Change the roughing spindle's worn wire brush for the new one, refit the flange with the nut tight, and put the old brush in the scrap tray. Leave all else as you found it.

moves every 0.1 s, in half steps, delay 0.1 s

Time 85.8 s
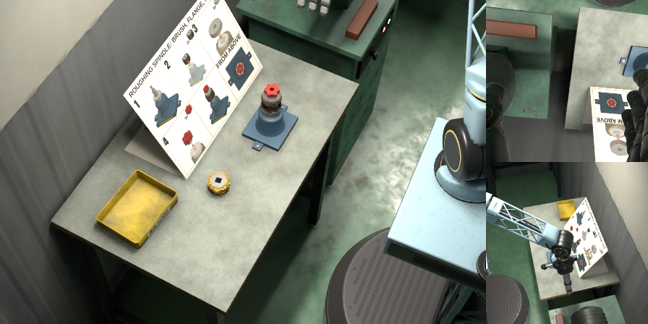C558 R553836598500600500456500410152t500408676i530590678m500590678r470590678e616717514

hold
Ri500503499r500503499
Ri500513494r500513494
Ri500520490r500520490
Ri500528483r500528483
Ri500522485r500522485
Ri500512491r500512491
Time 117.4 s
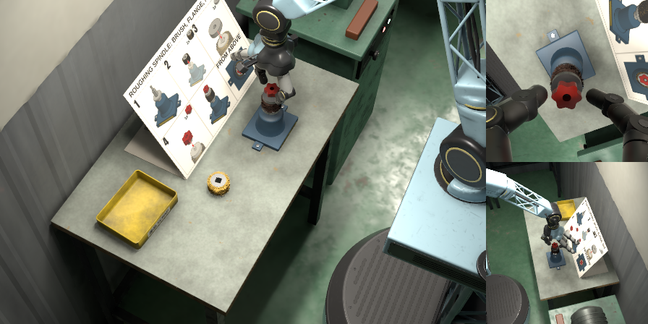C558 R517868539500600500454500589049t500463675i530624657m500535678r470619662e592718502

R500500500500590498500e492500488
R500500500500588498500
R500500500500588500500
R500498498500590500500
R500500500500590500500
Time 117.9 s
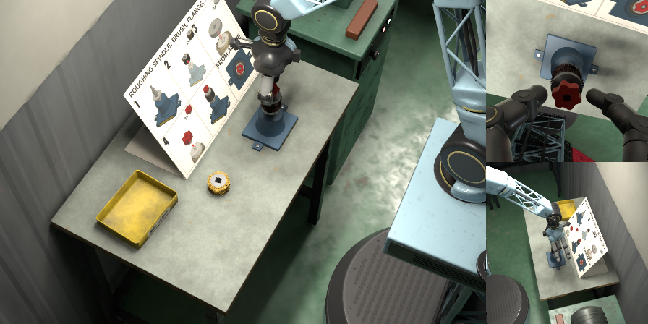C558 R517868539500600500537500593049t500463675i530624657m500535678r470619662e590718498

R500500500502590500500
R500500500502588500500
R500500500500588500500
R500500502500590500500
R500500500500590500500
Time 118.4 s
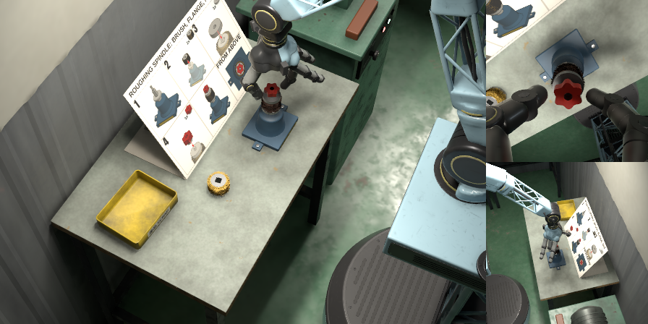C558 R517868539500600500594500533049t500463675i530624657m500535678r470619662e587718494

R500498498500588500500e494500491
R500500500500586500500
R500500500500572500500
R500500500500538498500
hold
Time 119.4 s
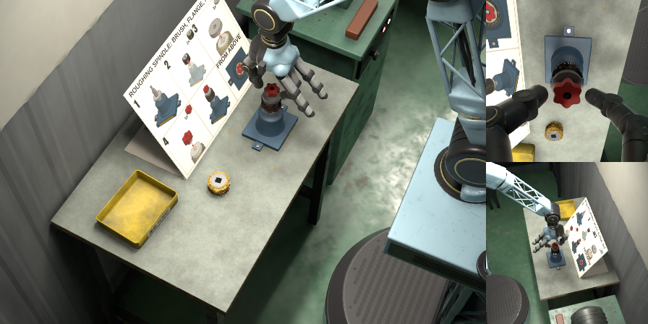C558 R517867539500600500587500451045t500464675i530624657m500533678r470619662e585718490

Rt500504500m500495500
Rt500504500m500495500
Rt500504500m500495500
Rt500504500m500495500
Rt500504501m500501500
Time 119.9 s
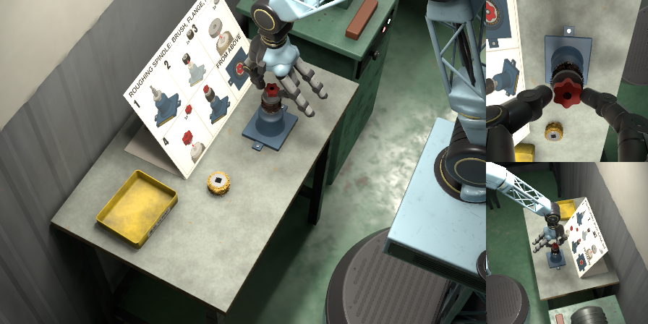C558 R517867539500600500587500452033t500470675i530624657m500526678r470619662e585718490

Rt500504501m500501500
Rt500501500m500495499
Rt500510496i500496504m500478493r500503497
Rt500519492i500493505m500465485r500499500
Rt500524490i500493506m500461481r500496503
Ri500492506r500495504
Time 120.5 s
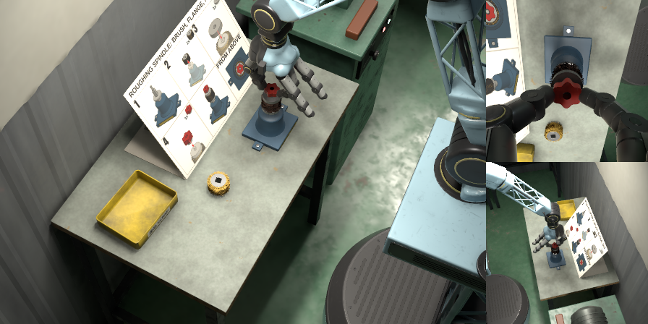C558 R517867538500600500587500452027t500473675i530621660m500524678r470617664e585718490

Rt500524490i500492506m500461481r500496503
Ri500492505
Ri500492505r500498501
Ri500492505
R500498502500494500500i500492505r500498501
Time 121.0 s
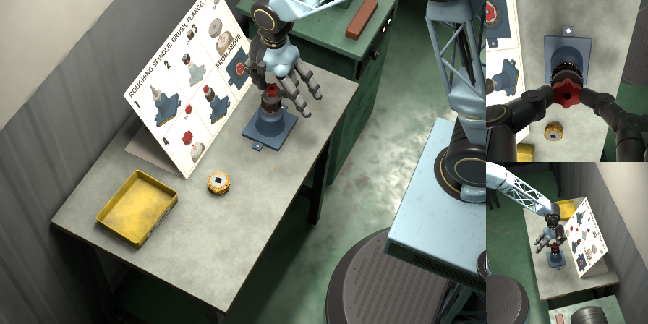C558 R517868538500600500587500452026t500474675i530609668m500523678r470609669e585718490

R500496500500480500500i500492505r500496502
R500496500500460500500i500491504r500495503
R500496502500436502500i500493503r500495503
R500496502500418502500i500495502r500495503
R500496502500412500500
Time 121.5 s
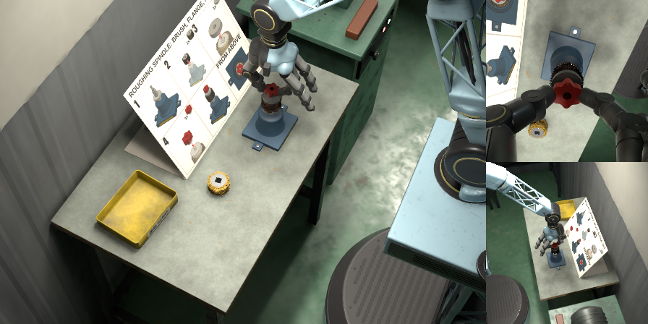C558 R517867538500600500598500479026t500474675i530597675m500524678r470604673e585718491

R498496502500410500500
R498496502500410502500
R498496502500412502500
R498496502500412502500
R498496502500410502500
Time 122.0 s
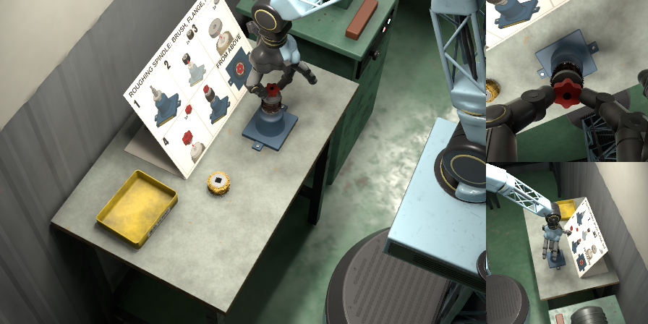C558 R518867538500600500582500558026t500474675i530595676m500524678r470600674e588718495

R498496502500410502500e515500519
R496496501500412500500
R496496499500412500500
R496496499500410502500
R496496499500410502500
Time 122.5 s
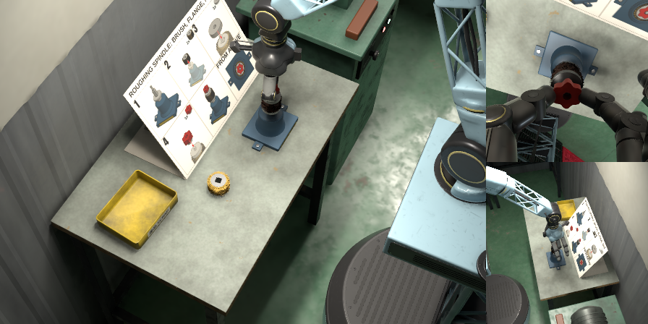C558 R518867539501600500512500599026t500474675i530595676m500524678r470600674e590718499

R496496499500412502500
R496496497500412500500
R496496497500410500500
R496496497498410500500e514502525
R496496497498412500500
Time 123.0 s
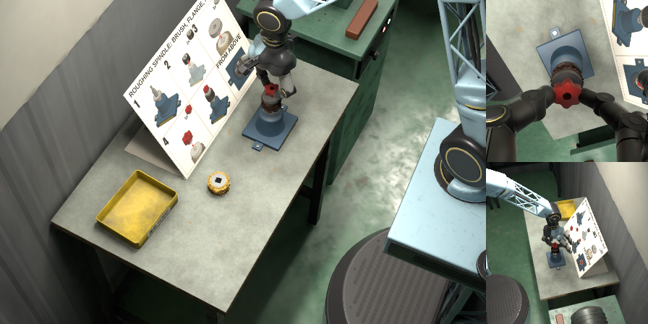C558 R518867539500600501434500575026t500474675i530595676m500523678r470600674e593718503

R496496497498412500500
R496496497500410500500
R496496497500410500500
R499496496500410500500
R499498496500408500500m500463482
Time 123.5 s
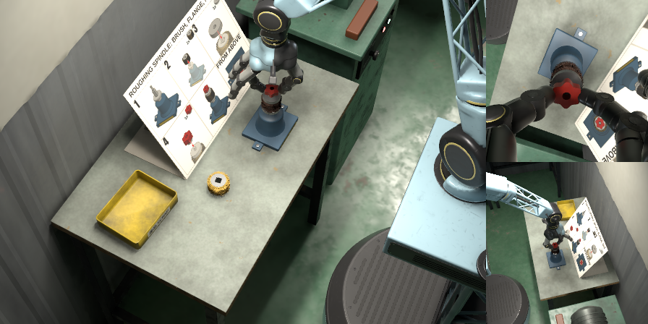C558 R518867539500600500400500502026t500474675i530595676m500523678r470600674e596719509

R498498498498408500500
R500498498498408500500e516508532
R500498498500408500500
R500498498500406500500
R500498498500408500500
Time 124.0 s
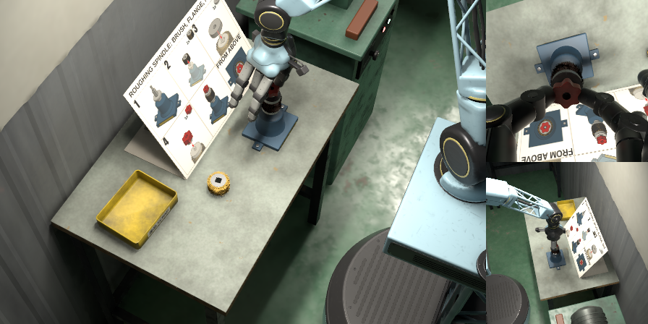C558 R517867539500600500434500425026t500474675i530595676m500523678r470600674e600720515

R500498498500408500500
R500498498500406500500e519512538
R500498498500404500500
R500498498500404500500
R500498500500404500500
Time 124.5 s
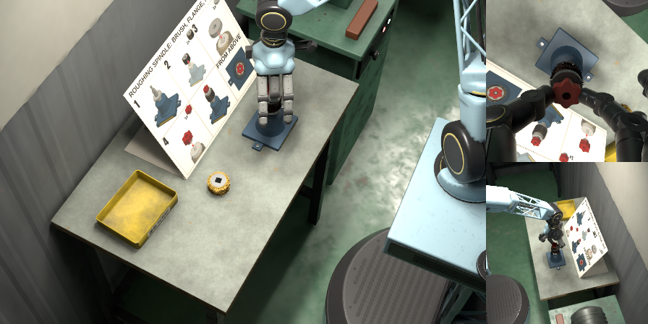C558 R517867539500600500517500401026t500474675i530595676m500523678r470600674e605723525

R500498500500402500500
R500498500500400500500e526528554
R500498500500400500500
R500498502500412500500
R498498502500450502500
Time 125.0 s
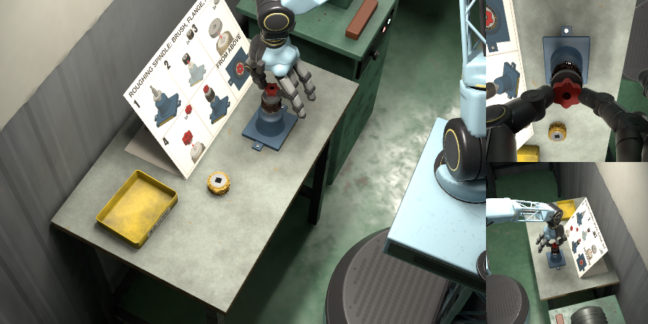C558 R517867538500600500589500455026t500474675i530595676m500523678r470600674e611730538

hold
hold
Rt500522491m500465484
Rt500510497m500483495
Rt500499500m500499500
Rm500500499
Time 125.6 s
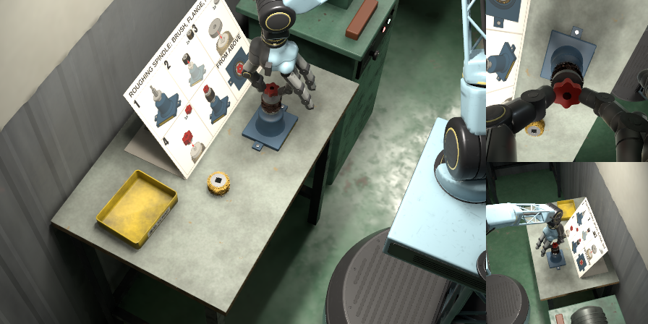C558 R517867538500600500597500476027t500474675i530595676m500524678r470600674e613732542

R500500500t500499500m500500499
R500500500500500500500t500499500
Rt500498500m500500499
Rt500494500i500505498m500505500r500504497
Rt500490500i500517491m500509500r500513492
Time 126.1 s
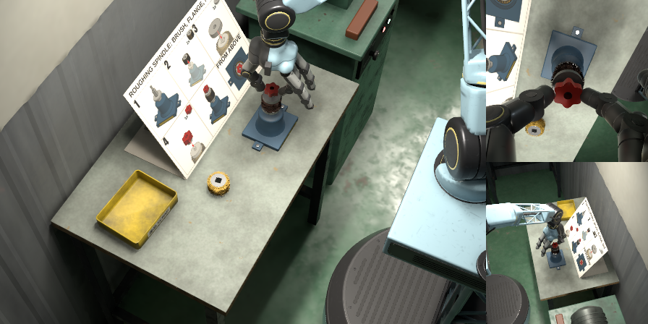C558 R517867539500600500597500476033t500471675i530595676m500527678r470600674e613732542

Rt500492500i500520489m500509500r500519487
Ri500519488m500505500
Ri500514490m500501500r500511491
Ri500509492r500507494
R500502500500512500500r500505496
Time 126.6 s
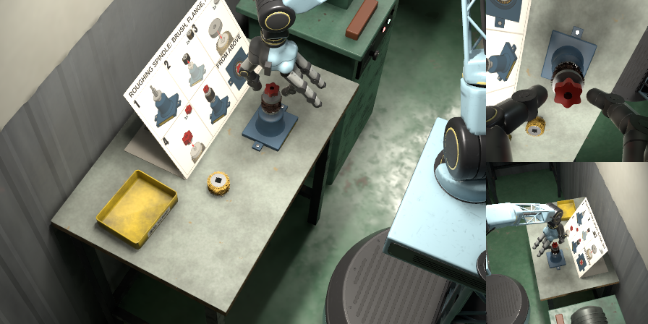C558 R517867539500600500597500476050t500463675i530621661m500536678r470620661e613732542

R500502500500528500500i500504497
R500502498500554500500r500501499
R500500498500580500500
R500500500500594500500i500502498
R500498500500598500500r500503497
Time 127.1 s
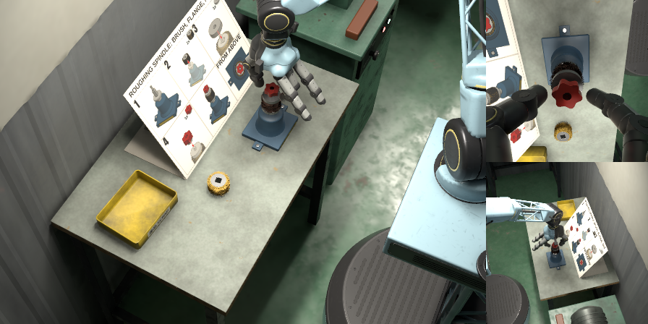C558 R517867538500600500575500433049t500463675i530624657m500535678r470622660e610728536

R500498500500598500500
R500498500500596498500
R500500502500596498500
R500500500500596500500
R502500500500594500500r500504496
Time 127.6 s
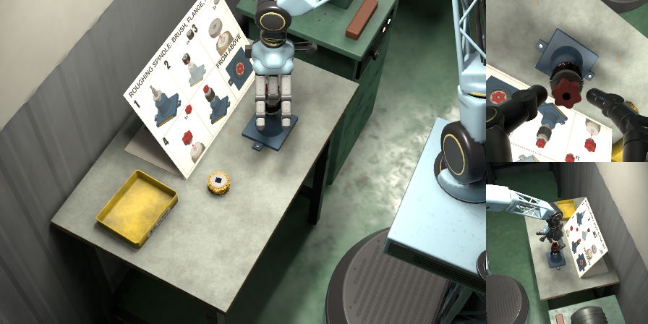C558 R517867539500600500492500400049t500463675i530625657m500535678r470622660e603723522

R502500500500592500500e485490473
R500500500500594500500
R500498500500592500500r500503497
R500498498500590500500
R500498500500590500500
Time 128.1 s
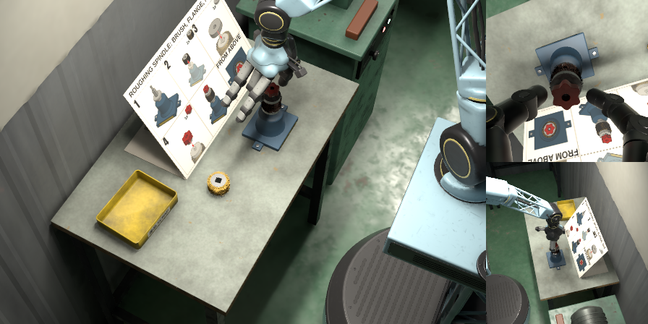C558 R517867538500600500417500444049t500463675i530625657m500535678r470621660e599720514

R500498500500590498500
R500500500500588498500r500503497
R500500500500588500500
R500500500500590500500
R500500500500590500500r500503497e493498484
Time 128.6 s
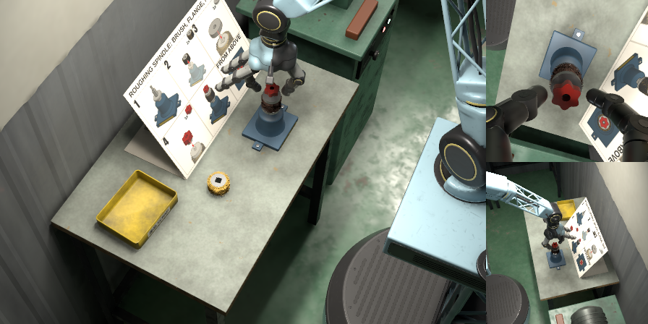C558 R517867539500600500403500525049t500463675i530625657m500535678r470620661e595718507

R500500500500588500500
R502498500500588500500r500503497
R500498498502590500500r500503497
R498500498502590500500r500503497
R500502500500588500500r500507494
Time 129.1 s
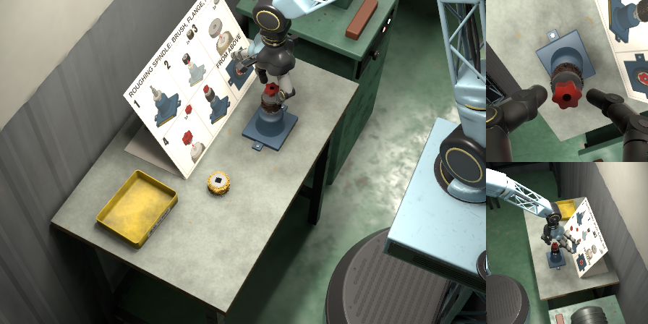C558 R517867538500600500456500590049t500463675i530625657m500535678r470618663e593718502

R500500502500588500500
R498500500500590500500r500508493
R498500498500588500500r500503497
R500500500500586500500e494500491
R500500500500586500500
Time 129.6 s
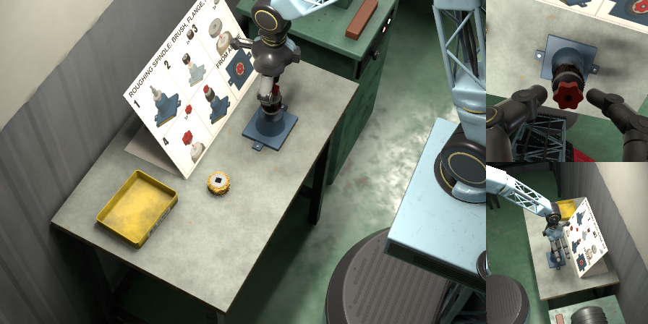C558 R517867538500600500537500593049t500463675i530625657m500535678r470625657e589718497

R500498500500586500500
R500498498500586500500
R500500500500586500500
R500500502500588500500
R500500500500588500500
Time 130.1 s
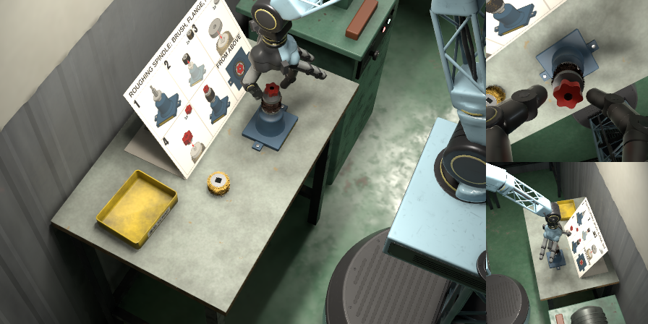C558 R517867539500600500593500535049t500463675i530625657m500535678r470625657e588717494

R500500500500586498500
R500500500500574498500
R500500500500542500500
hold
hold
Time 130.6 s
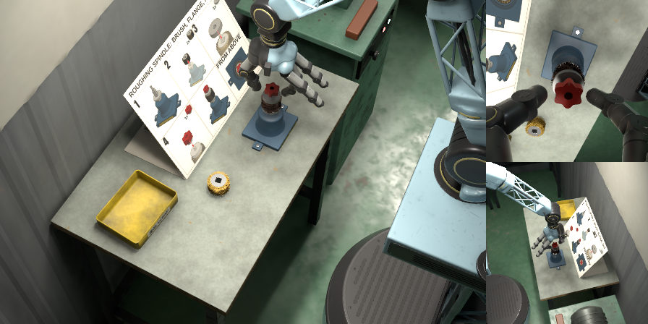C558 R517867539500600500597500476049t500463675i530625657m500535678r470625657e585718490

R500500500500500500500t500502500m500498500
R500500500t500504500m500495500
hold
Rt500504500m500495500
Rt500504500m500495500
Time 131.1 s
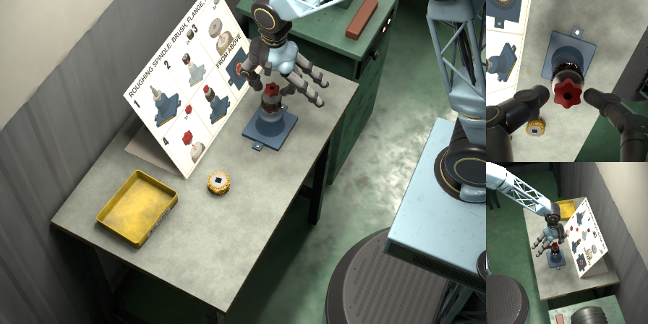C558 R517867539500600500597500476042t500466675i530625657m500531678r470625657e585718490

R500500500t500504500m500495500
Rt500504500m500495500
Rt500504500m500495500
Rt500504501m500501500
Rt500504501m500501500
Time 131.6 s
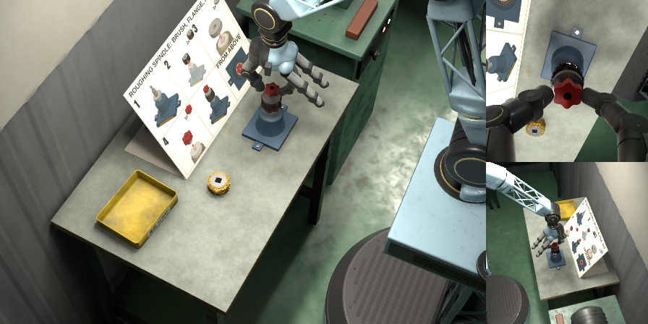C558 R517867539500600500597500476032t500471675i530625657m500526678r470625657e585718490

Rt500504500
Rt500502499m500495498
Rt500510496i500495504m500479493r500495504
Rt500519492i500493506m500466486r500493506
Rt500524490i500493506m500461482r500493506
Ri500492506m500463483r500492506
Rt500524490i500492506m500463483r500492506
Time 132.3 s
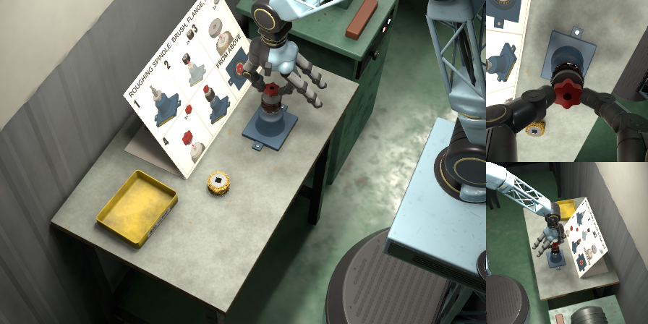C558 R517867539500600500597500476026t500475675i530619662m500524677r470619662e585718490

Ri500492506r500492506
Ri500492505r500492505
R500498500500494500500i500492505r500492505
R498494500500482500500i500492505r500492505
R498492500500462500500i500492505r500492505
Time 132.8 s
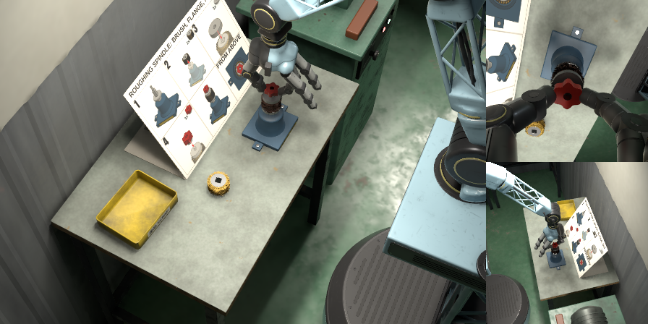C558 R517867539500600500597500477026t500475675i530607670m500524677r470607670e585718490

R500492500500438500500
R500492500500420500500e515496517
R500492500500414502500
R500494502500414502500
R498494502500414502500
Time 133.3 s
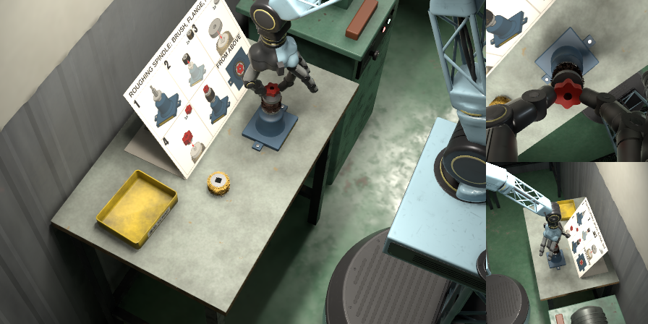C558 R517867538501600500594500535026t500475675i530599675m500525678r470599675e587717494

R498492502500414500500
R498494502500414502500
R498494502500412502500
R498494502500410502500
R496494501500410500500
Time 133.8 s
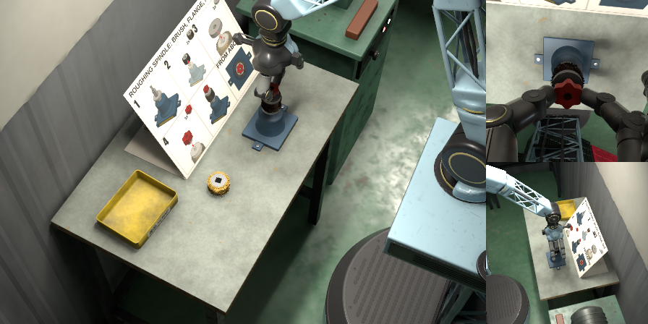C558 R518867538500600500538500592026t500475675i530599675m500524678r470599675e589717497

R496494501500410500500
R496494501500410502500
R496494499500410502500
R496494499500410500500e516502521
R496494499498410500500
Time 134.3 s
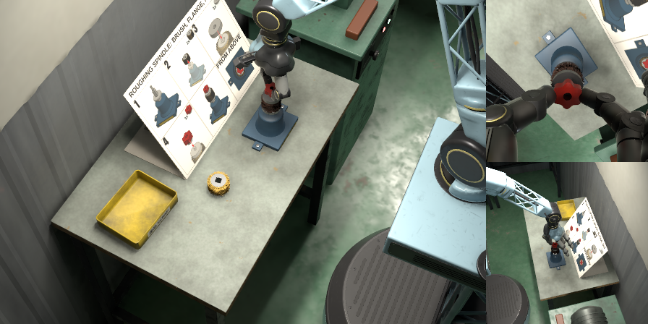C558 R518867538500600500455500590026t500475675i530599675m500524678r470599675e592717501

R496494499498410500500
R496494499500410500500
R496494497500410500500
R496494497498410500500
R496494497498410500500
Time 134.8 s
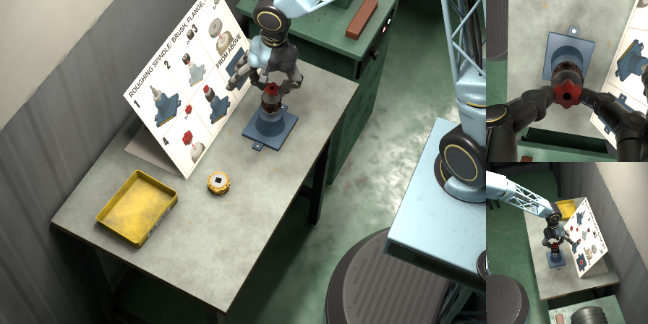C558 R518867539500600501403500525026t500474675i530599675m500524678r470599675e595718506

R496494497500410500500
R498496498500410500500
R498496498500410500500
R498494498498410500500e517504528
R498494498498410500500
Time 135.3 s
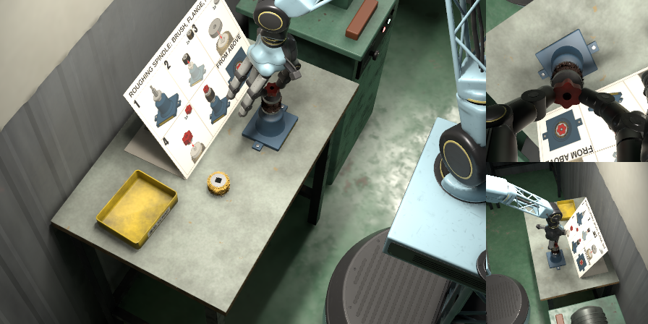C558 R518867539500600501417500444026t500474675i530599675m500524678r470599675e598719512

R498496498500410500500
R498496498500408500500
R500496498500406500500
R500496498500406500500
R500496498500406500500e523514541
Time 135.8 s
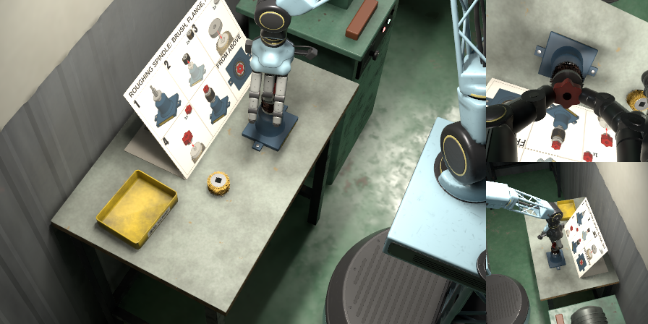C558 R517867539500600500490500401026t500474675i530599675m500524678r470599675e602721520

R500496498500404500500
R500496500500402500500
R500496500500402500500
R500494500500410500500
R500494500500444500500
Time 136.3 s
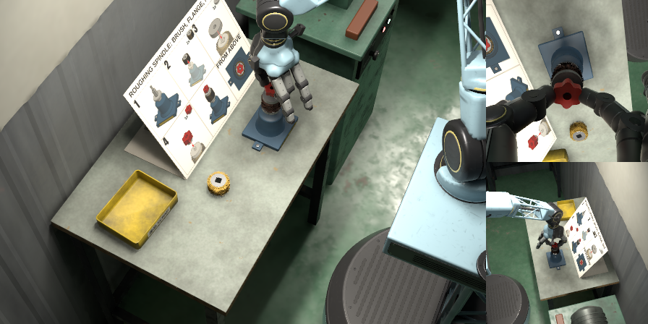C558 R517867539500600500573500431026t500474675i530599675m500524678r470599675e608726532

R500496500500480500500
hold
hold
Rt500513495m500480493
Rt500500499m500499500
Rt500499500m500501500
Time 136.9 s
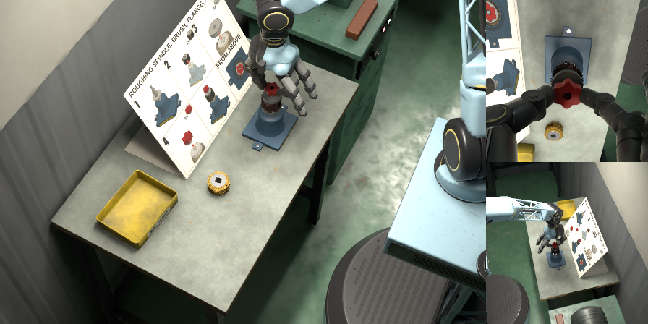C558 R517867539500600500587500452027t500474675i530599675m500524678r470599675e610728535

hold
Rt500499500m500500499
hold
Rt500495500i500502499m500504500r500502499
Rt500491500i500513492m500508500r500513492
Ri500519488m500509500r500515491
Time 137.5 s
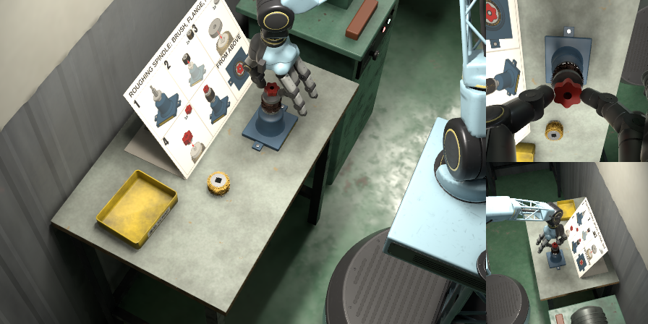C558 R517866539500600500587500451035t500470676i530600675m500529678r470600675e610728535

Ri500518487m500505500r500515490
Ri500512491r500512491
Rr500510492
R500500500500508500500i500508493r500509492
R500502500500522500500i500505496r500505496
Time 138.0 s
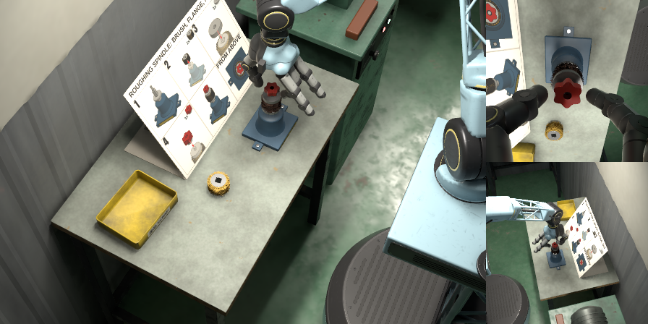C558 R517866539500600500587500451049t500463676i530620661m500535678r470620661e610728535

R500504500500548500500i500503497r500503497
R500502500500576500500
R500500500500592500500
R500498500500596500500i500501499
R500498500500598500500
